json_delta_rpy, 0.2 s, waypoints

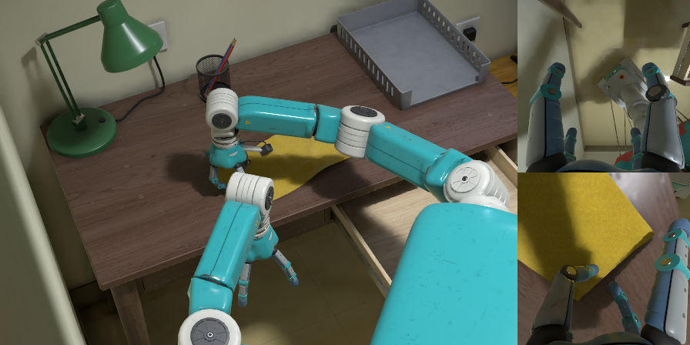R 603 -352 790, -1 0 -100, 55 84 0, 25, tips 0 -19 123, 96 0 108, 0 19 123, -96 0 109. L 415 -55 904, 0 0 -100, 0 -100 0, 126, tips 0 73 123, 73 0 123, 0 -73 123, -73 0 123. Camera -19 838 2197, 29 -63 -72, -93 -37 -6

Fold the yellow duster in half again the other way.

{"right": {"position": {"x": 0.2, "y": 0.0, "z": -0.7}, "rotation": {"roll": 0.0, "pitch": -0.1, "yaw": 0.1}, "grip": 0.19, "thumb": {"thumb_x": 0.0, "thumb_y": 0.2, "thumb_z": -0.1}, "index": {"index_x": -0.7, "index_y": 0.0, "index_z": 0.1}, "middle": {"middle_x": 0.0, "middle_y": 0.1, "middle_z": 0.1}, "ring": {"ring_x": -0.3, "ring_y": 0.0, "ring_z": -0.1}}, "left": {"rotation": {"roll": 0.0, "pitch": -0.1, "yaw": 0.0}}}
